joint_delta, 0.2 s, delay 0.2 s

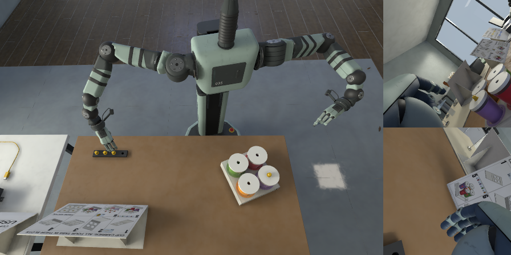R joints 62 119 80 90 23 -36 -120, 220 -603 149, 0 0 -100, 95 31 1, 44, tips 13 11 105, 18 67 105, 3 67 105, -11 68 102. L joints 117 109 59 101 43 -58 -136, 355 375 257, 29 -55 -78, -37 69 -63, 61, tips 13 11 103, 13 -89 104, 6 -36 62, -8 -34 56. Torso joints 799. Base. Camera 734 -228 1106, -48 4 -87, 17 98 -5

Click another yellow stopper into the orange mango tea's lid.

R606401283315383431507500t500499500i500500500m500500500r500500500 L500500500500500501500499t501499500m500500500r500500500 B500500500
